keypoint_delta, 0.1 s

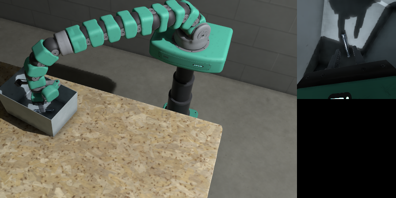R -409 1208 946, 0 100 0, -7 0 100, 39. Camera 1253, 4 77 64, 100 -5 0

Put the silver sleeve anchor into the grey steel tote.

R501474499
